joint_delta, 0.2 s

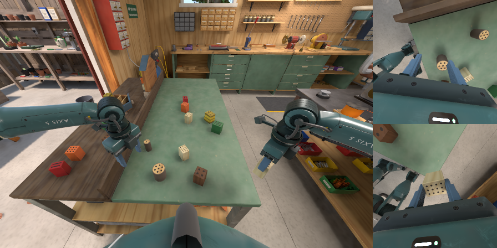R joints 68 67 -70 122 -97 94 13, 377 -276 192, 1 0 -100, 65 -76 0, 47. L joints 93 52 -101 113 -92 81 -56, 416 210 175, 0 0 -100, 89 -46 0, 64. Torso joints 469. Base. Head 0 40. Camera 114 0 587, 77 0 -64, 0 -100 0

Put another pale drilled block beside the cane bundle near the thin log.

R500500500500501500500490 L484429508446496489613500 B500500500
